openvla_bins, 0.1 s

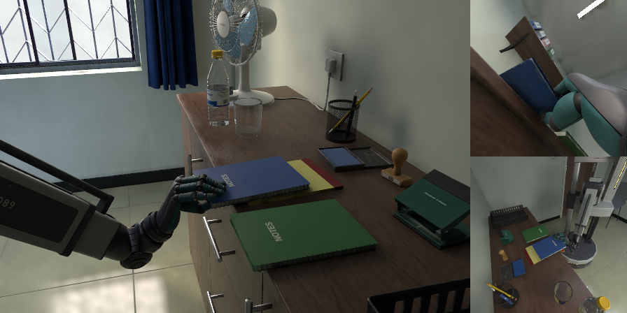R -29 68 806, 99 -9 -10, -13 -90 -41, 8, tips 15 34 122, 21 57 122, 4 57 123, -12 58 120, -27 60 108. Camera 404, -1 -91 -41

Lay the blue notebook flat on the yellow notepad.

128 128 128 128 128 128 24 128 128 128 128 128 128 128 128 128 128 128 128 128 128 128
